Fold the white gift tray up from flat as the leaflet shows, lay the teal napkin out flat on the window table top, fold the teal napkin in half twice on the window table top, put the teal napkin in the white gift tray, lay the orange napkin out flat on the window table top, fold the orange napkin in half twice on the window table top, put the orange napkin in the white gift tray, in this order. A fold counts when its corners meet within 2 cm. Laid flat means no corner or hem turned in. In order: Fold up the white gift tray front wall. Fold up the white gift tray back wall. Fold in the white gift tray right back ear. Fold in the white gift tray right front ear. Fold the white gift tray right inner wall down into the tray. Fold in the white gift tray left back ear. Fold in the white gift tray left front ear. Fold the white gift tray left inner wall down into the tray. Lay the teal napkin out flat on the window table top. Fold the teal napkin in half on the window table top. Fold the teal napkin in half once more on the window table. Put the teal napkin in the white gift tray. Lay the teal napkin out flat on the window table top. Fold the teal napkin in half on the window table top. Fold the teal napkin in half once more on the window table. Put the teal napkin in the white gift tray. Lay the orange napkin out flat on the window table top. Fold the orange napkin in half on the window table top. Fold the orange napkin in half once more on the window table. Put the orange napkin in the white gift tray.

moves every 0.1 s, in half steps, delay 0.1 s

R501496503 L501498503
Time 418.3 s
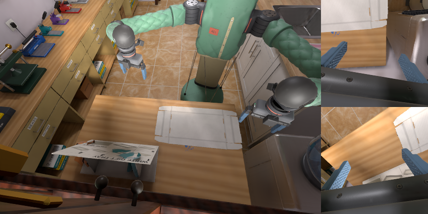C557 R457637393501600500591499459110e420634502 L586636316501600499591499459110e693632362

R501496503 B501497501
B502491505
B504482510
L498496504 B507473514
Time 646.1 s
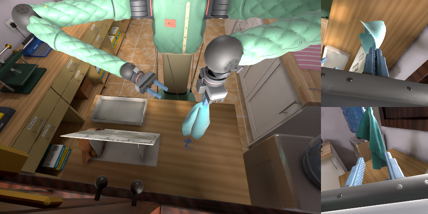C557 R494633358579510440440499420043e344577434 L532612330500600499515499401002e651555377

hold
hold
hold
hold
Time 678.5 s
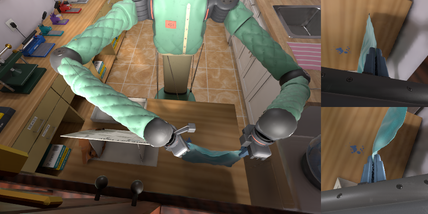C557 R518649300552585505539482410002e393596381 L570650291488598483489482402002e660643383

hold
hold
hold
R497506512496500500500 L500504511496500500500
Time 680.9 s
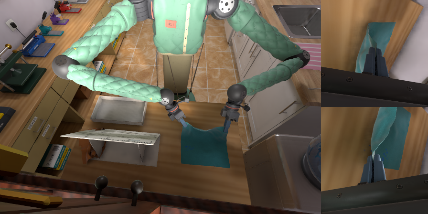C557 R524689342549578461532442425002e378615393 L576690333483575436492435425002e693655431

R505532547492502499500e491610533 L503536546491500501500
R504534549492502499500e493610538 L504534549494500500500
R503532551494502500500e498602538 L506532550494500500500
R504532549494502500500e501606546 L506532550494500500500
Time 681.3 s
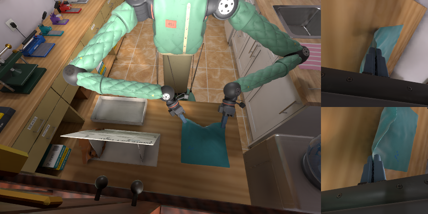C557 R525697352549576457531438428002e376635399 L577698343482571432492430429002e696655439

R507534552494502500500e503610551 L506534550494500500500
R507528552 L504526553495500502500
R505526556496502498500e505572541 L503524557496500500500
R504518553496500498500e504572545 L506516554
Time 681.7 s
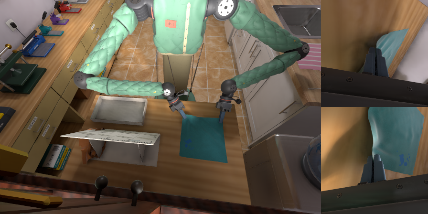C557 R526704363549574454531436430002e376655409 L578705354482568429493427432002e700654447

R505514552496500498500 L505512552497500501500
R503510540e507542526 L504510543497500501500
R502506531 L502506533
R500504517e505520515 L500502517
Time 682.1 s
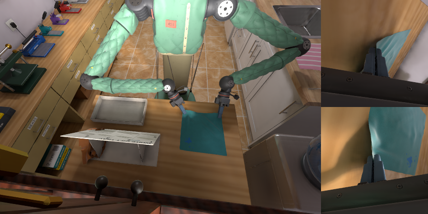C557 R527707373549573453530435430002e376667417 L579708364482567428493426433002e703651453

hold
hold
R499496502498500499500
L498496504
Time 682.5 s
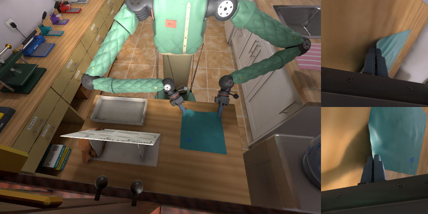C557 R527708374549573452530435430002e376670419 L579709365482567428493426433002e703651454

hold
hold
hold
R497500501 L499500502
Re503496499 Le497500497
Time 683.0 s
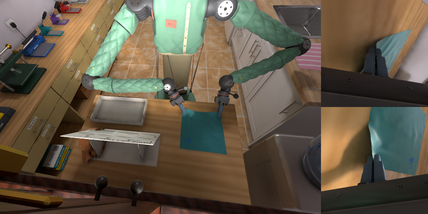C557 R528707374549573452530434431002e376670420 L579708365482567428493426433002e703651454

Re504490500 Le494496498
R499498502e505486504 Le494494500
Re506484507 Le492492503
Re505480509 Le490488503
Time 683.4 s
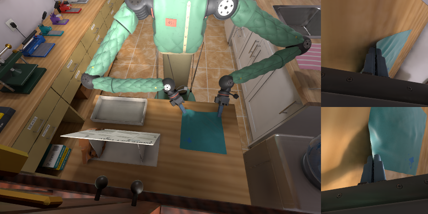C557 R527708374549573452530434431002e376668420 L580709365482567428493426433002e703649454

Re505478509 Le490486503
Re506478511 Le490486503
Re507478509 Le488484502
Re507476509 Le488484502
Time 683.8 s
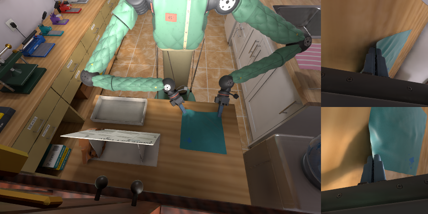C557 R528708374549573452530434431002e377664423 L580709365482567428493426433002e701646455

Re507476509 Le488484504
Re507474509 Le488484504
R498496504e508474507 Le488484502
Re507478505 Le488486502
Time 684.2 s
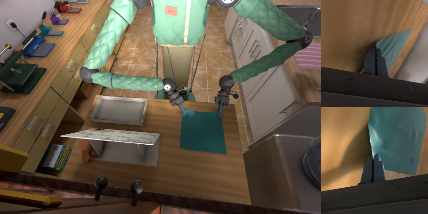C557 R527708374549573452530434431002e378659425 L580709365482567428493426433002e699641457

Re507482505 Le491490501
L499496502
Re504492500 Le494496498
hold
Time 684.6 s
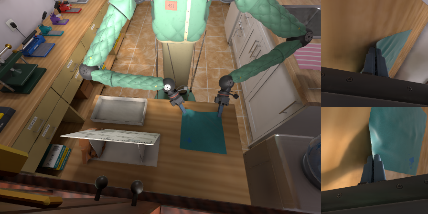C557 R528708374549573452530434431002e378655427 L580709365482567428493426433002e698638458

hold
hold
hold
hold
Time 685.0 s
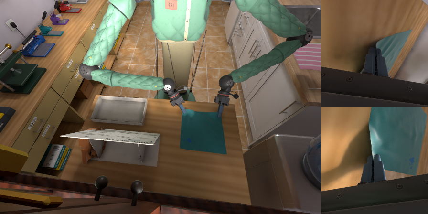C557 R528708374549573452530434431002e378655427 L580709365482567428493426433002e698638458

R497496501500500500514 L497496501500500500514
R499496502500500500511 L497496501500500500511
hold
hold
R496494505 L501494507
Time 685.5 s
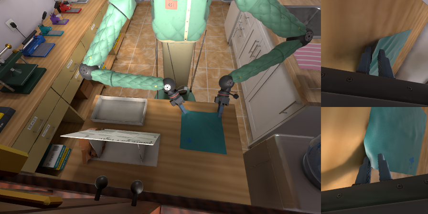C557 R528708374549573452530435431013e378655427 L579709365482567428493426433016e698638458

R487488512 L504488517
R479482520 L508482529
R478480523 L509478532
R479478524500500500503 L510478530498500499503
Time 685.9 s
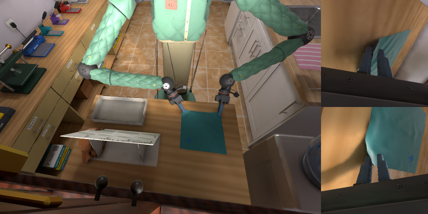C557 R525706376549573452530434431013e376654429 L581707368482567428493426433013e700635459

R478480521 L509482532
R480480518499500502505e483480500 L508484527503500499500
R485476509502496505500 L503478514510500497500
R491470501506490511504 L498472499517498496506
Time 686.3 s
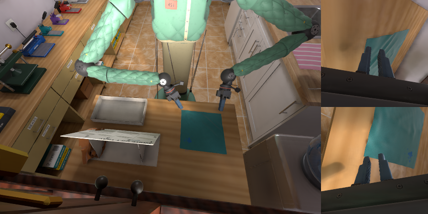C557 R521702380548573452530435431018e372651431 L583703374482567428492426433016e703630461

R495462496510484517500 L497462490524498495500
R495454496511482522505 L496452488529498492505
R494450498513482522500e515430426 L496448490531498493500
R494448500513480522504 L495448491533498494504
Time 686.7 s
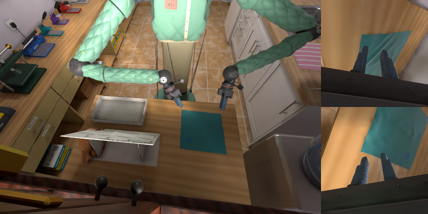C557 R520695379544581461544443431027e372641421 L583696372486579440491439422027e703626455

R494446500512480524500 L495446491535500493500
R496452500513482522500 L497448492531500493500
R497462501510486517500 L497458492524500495500
R496474500506490511500e514464467 L497474497517500496500
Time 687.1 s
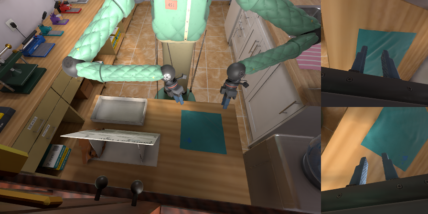C557 R519684379534590474562458434031e376628408 L582685370490591460489460409031e701625445

L498486499
R498494504501498503505 L499494502503500499505
hold
R499496502
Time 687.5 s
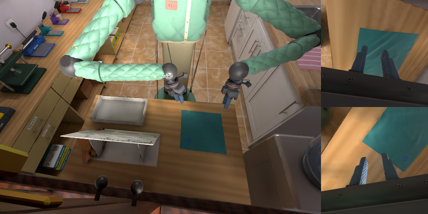C557 R519681379530593479567463436031e377623404 L582682369492594468488467406031e699625442

L497498501500500500497
R497498501498500499505
R497498501498500499505
R499498502500500500505
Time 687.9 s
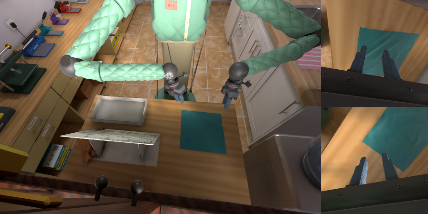C557 R519681379530593478567463436031e377623404 L582682369492594468488467406033e699626441

R499498502500500500497 L498496504
hold
hold
R498496504
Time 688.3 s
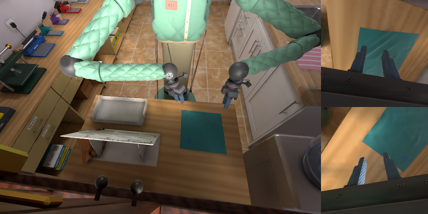C557 R519681379530593478567463436033e377623404 L582682369492594468488467406033e699625441

hold
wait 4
R498500499
hold
hold
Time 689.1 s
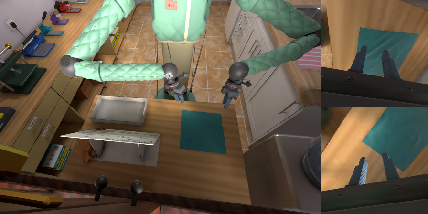C557 R519681379530593478567463436033e377623404 L582682369492594468488467406033e699625441

hold
R499498497501492503500 L498500495
R498500488500484506500 L497502486503498499500
R500502478500476511500 L496504477
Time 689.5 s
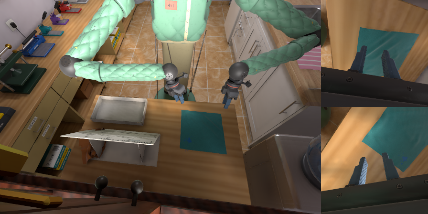C557 R519682378530593479569464437033e377622403 L582682369492594468488467406033e699626441

R501502470498470514500 L494506472505500498500
R502502468498466514500e528460464 L496508468505500498500
R500502472500468515505 L496506468505500498500
R500502472500468515500 L496506468504498500500
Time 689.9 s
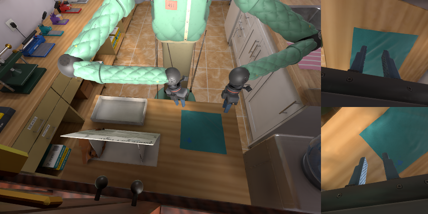C557 R519683372525596484583470453033e381616397 L581684362493596471488471405033e696629437

R500504472498466514500 L495506470504498500500
R502500468498466516497 L493504469505500498500
R501498470498468516500 L494506467505500498504
R500500472500468515500e535468467 L496508468507500499500
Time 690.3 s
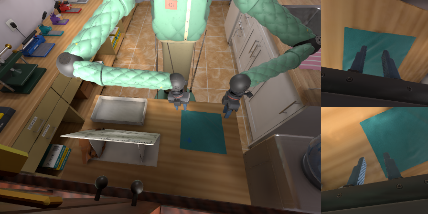C557 R520684365517598489595481476038e387609391 L580686355494597475489475404033e692633433

R497500471500468515500 L496506468
R499498470498466514500 L496506468504498500500
R500498472498468514500 L495506470505498498500
R501498470498468514500 L496506468505498498500
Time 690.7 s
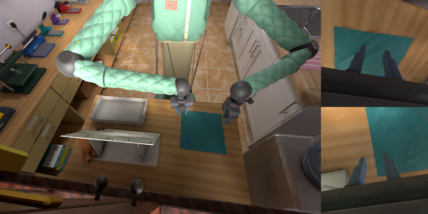C557 R520685359508599492600492500035e394603384 L580688347495598480489479403037e688636428

R498500469498466514504 L498506467505500498503
R499506470500464511500e532482479 L496506466504500500500
R500512472501464507500 L495506465505500498500
R499512471501464503497 L496506468505498498495
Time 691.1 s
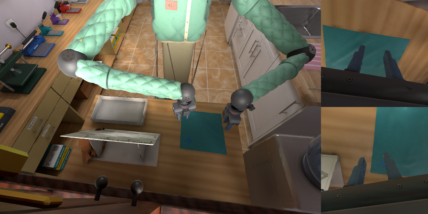C557 R520686352501600492597501525039e400598380 L579691340496599484489483402040e683639423

R497514471502464501500 L493502469505498498500
R497512471502464501500 L493504469505500498500
R496512473502464501500e521496491 L494506467504500500500
R496512473504466502500 L496506468504500500500
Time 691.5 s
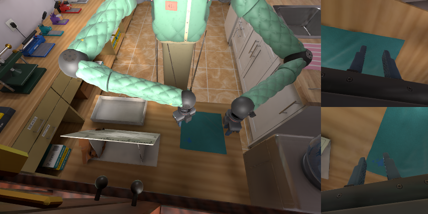C557 R520689345501600494586502550036e402597379 L578692333497599488490488401035e678642418

R497514471504464502500 L498506469505498498500
R498516473502464501500 L495508470507498499500
R498514473502464501500 L496506468
R498514473502464501500 L496504468504500500500
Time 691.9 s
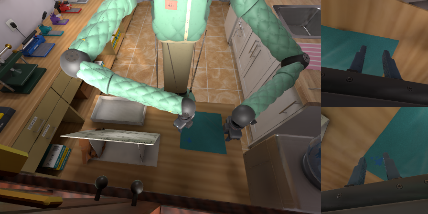C557 R519693338501600497570502571036e405596377 L578695325498600493491493401035e673643413

R498514473502464501500 L495506470505500498500
R499514471502464501500e528506490 L496516477
R498516473502464501500 L496526483503500499500
R500516474501464503500 L498530488
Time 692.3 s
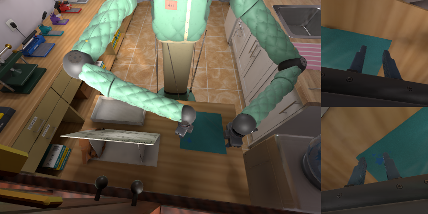C557 R519697332501600499549500587036e408597376 L577697318499600496491496401035e669645408

R499522476501464503500 L498530488503500499500
R497530480502466501500 L497528490
R495538485500468500500 L497524490
R496536490498476499500e524522495 L498520495500498500500
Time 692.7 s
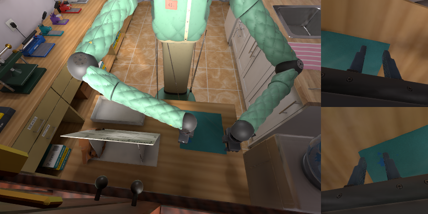C557 R519702326499600501524499597036e412599375 L577704315499600498491498400035e665647407

R497526492498482499500 L497512497
R497512497 L498506499501500498500
R499500502500498500500
R499498502 L498496504500500500500
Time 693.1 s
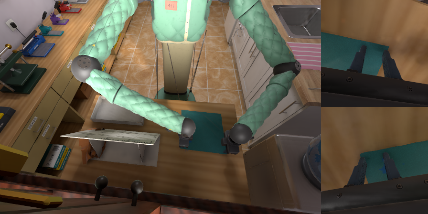C557 R518708324499600501510500600036e414601374 L577708314500600499491499400035e664649407

hold
L499498502
R497504501 L499504502
R498512499 L499510502
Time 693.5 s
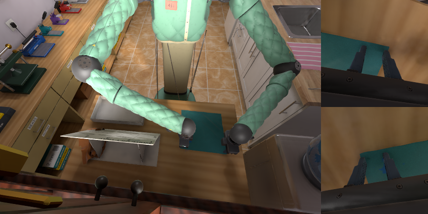C557 R518709324499600501510499600036e415601374 L577708314499600499491499400035e664649407

R496516498 L497514501
R496516498 L497514501
hold
hold
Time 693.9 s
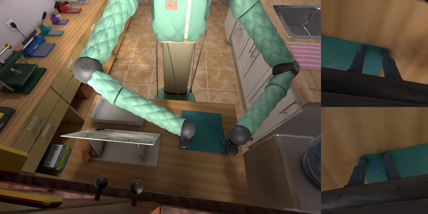C557 R518712323499600501510499599036e415603375 L577711314499600499491499400035e663650407

L499502502
hold
R499504502500500500496 L499502502500500500497
hold
hold
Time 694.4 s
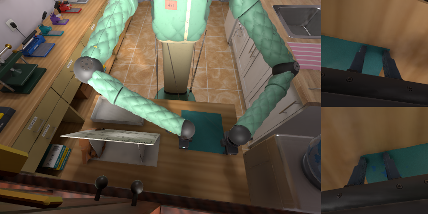C557 R518712323500600501510499599036e416603375 L577711314499600499491499400035e663650407

R497504503500500500497
hold
hold
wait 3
R498504504500500500505
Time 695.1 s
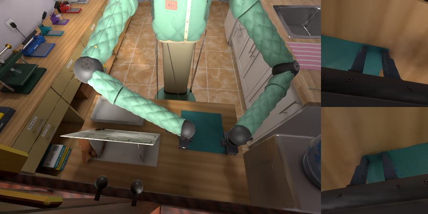C557 R518712323500600501510499600029e415604375 L577711314499600499491499400032e663650407

hold
hold
R497504503500500500497
hold
hold
